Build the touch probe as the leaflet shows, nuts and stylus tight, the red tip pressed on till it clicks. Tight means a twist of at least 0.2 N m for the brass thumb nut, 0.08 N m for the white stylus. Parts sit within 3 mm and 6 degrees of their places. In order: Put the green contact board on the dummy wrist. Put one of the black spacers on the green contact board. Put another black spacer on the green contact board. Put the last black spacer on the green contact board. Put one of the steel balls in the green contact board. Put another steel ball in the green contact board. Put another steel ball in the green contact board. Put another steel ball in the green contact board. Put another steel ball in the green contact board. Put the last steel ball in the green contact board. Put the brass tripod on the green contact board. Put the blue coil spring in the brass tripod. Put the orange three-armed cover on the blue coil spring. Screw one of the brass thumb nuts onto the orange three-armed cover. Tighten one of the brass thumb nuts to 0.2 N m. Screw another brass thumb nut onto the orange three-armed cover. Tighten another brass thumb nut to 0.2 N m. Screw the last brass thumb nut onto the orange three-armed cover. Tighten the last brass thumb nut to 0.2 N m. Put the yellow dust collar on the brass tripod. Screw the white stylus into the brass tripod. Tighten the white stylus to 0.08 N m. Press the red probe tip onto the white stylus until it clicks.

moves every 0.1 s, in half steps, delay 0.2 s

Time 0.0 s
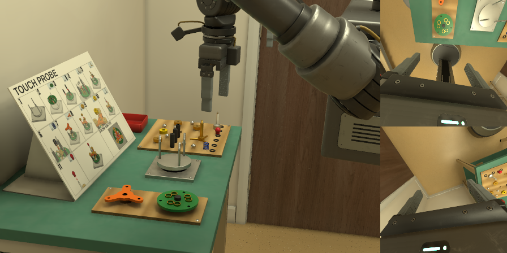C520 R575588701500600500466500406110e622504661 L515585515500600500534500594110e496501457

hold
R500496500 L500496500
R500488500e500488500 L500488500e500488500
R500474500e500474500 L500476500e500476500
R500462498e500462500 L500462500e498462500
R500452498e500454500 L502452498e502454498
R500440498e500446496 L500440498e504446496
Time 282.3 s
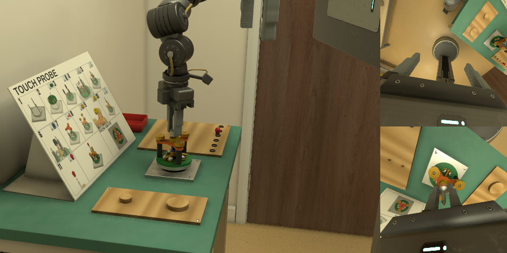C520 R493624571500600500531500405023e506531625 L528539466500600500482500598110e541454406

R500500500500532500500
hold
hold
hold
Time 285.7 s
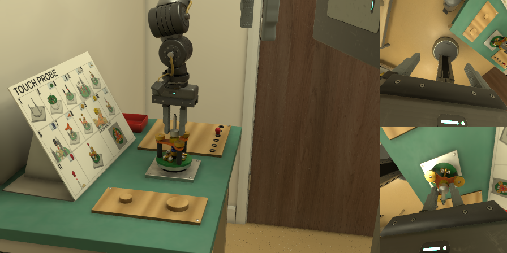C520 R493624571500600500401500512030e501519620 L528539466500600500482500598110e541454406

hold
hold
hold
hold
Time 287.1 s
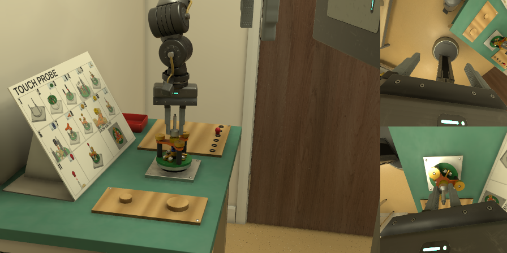C520 R493624571500600500400500498023e501519620 L528539466500600500482500598110e541454406

R502500500500580500500
R502500500500598500500
R502500500500610500500
R500500500500614500500
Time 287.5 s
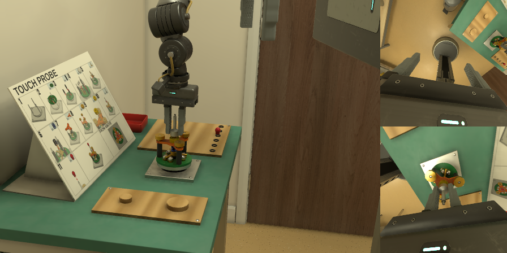C520 R493624571500600500414500550023e501520621 L528539466500600500482500598110e541454406

R500500500500614500500e505510506
R502500500500614498500
R502500500500614500500
R502500500500610500500
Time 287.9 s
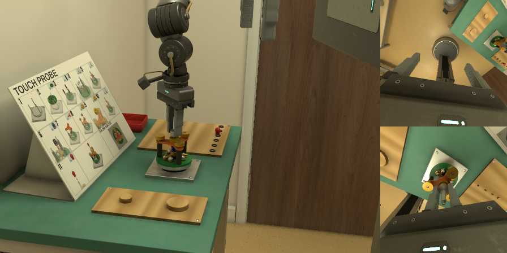C520 R493624571500600500463500593023e502522622 L528539466500600500482500598110e541454406

R500500498500586500500
R500500500500558498500
R500500500500538498500e500500500
R502500500500532500500
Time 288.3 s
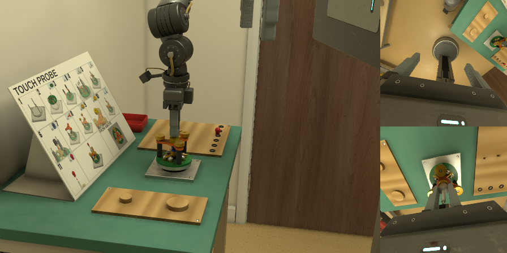C520 R493624571500600500520500598023e503525623 L528539466500600500482500598110e541454406

R502500498500530500500
R502502498500530500500
R500502500500532500500
R500502500498532500500
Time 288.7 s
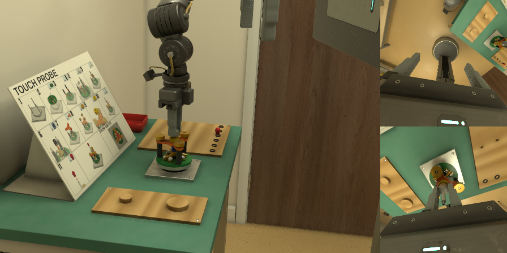C520 R493624571500600500540500592023e503525623 L528539466500600500482500598110e541454406

R500502500498532500500
R500502500500530500500
R502502498500530500500
R500502498500530500500
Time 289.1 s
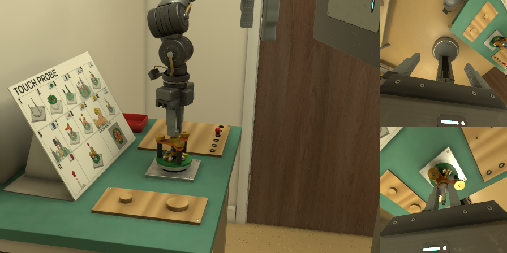C520 R493624571500600500559500581023e504526624 L528539466500600500482500598110e541454406

R500502500500532500500e500500500
R500502500498532498500
R500502500498532500500
R500502498500532500500
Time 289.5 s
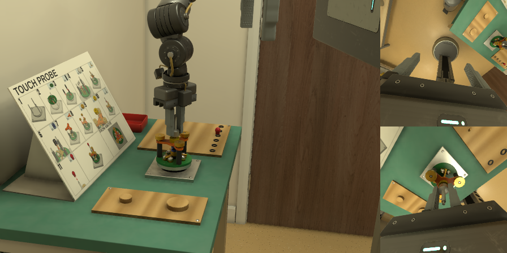C520 R493624571500600500574500567023e504526624 L528538466500600500482500598110e541454406

R500502498500532500500
R500502498500530500500
R500502500498524500500
R500500500500492500500
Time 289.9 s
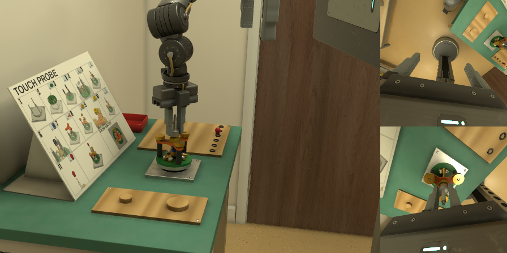C520 R493624571500600500586500551023e504527624 L528539466500600500482500598110e541454406

hold
hold
hold
hold
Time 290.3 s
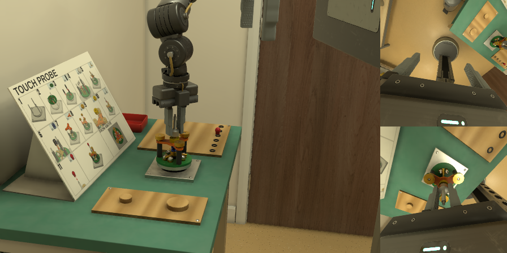C520 R493624571500600500585500553023e504527624 L528539466500600500482500598110e541454406

R500500500500506500500
R500500500500512500500
R500500500500514500500
R500500500500514500500
R500500500500510500500
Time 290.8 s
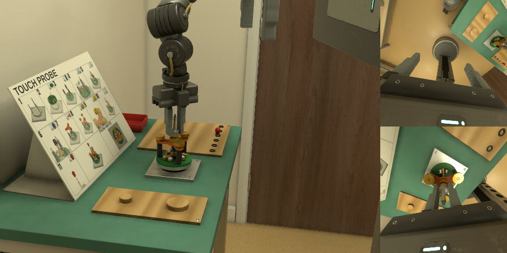C520 R493624571500600500587500549023e504527624 L528539466500600500482500598110e541454406

hold
hold
hold
R500502500500502500510
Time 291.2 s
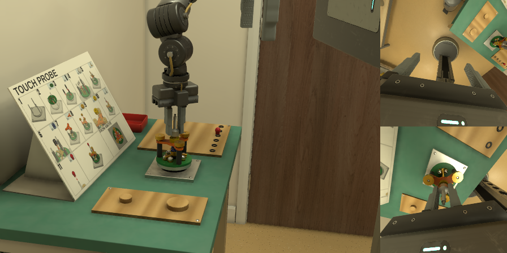C520 R493624571500600500589500545023e504527624 L528539466500600500482500598110e541454406

R500502500500502500509
hold
hold
hold
hold
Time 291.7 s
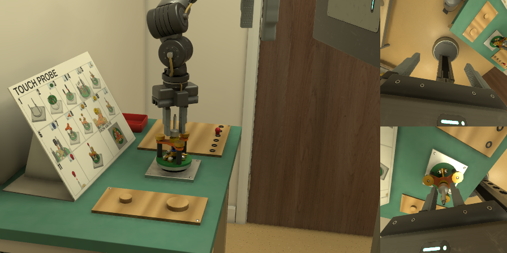C520 R493624571500600500590500544032e504527624 L528539466500600500482500598110e541454406

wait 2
R500474500
R500448500
R500416500e495434510
R505404508e497416512
R519422532
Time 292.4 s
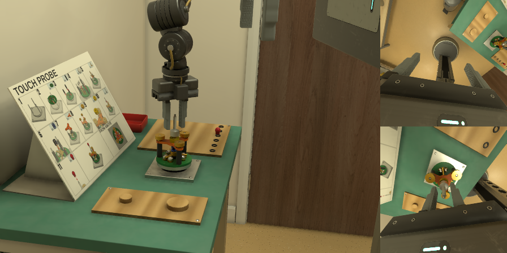C520 R493616571500600500590500544032e504522625 L528539466500600500482500598110e541454406

R534460563
R546506588
R549536598
R549554598
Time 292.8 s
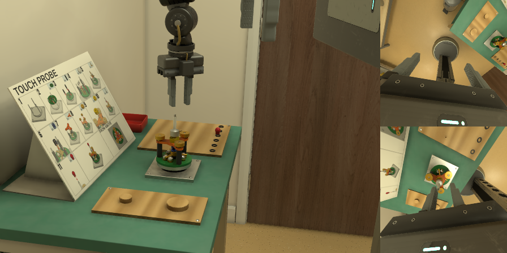C520 R498606581500600500590500544032e510514635 L528539465500600500482500598110e541454406

R549556594500500500497
R548554592
R551552594
R549552594
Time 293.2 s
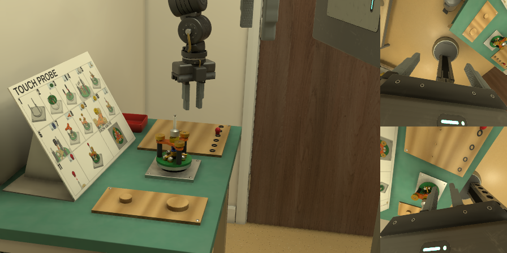C520 R507617600500600500590500544029e526519649 L528539466500600500482500598110e541454406

R549554594
R549554596
R547552594
R544550588
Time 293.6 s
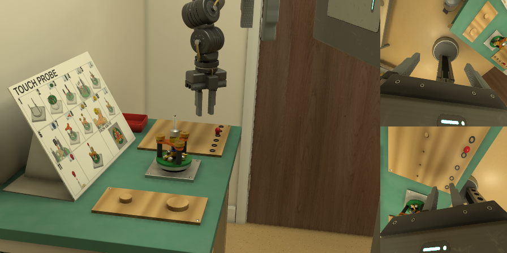C520 R517627618501600500590499544029e541520659 L528538466500600500482500598110e541454406

R541546581
R534536563
R524524546
R512512523
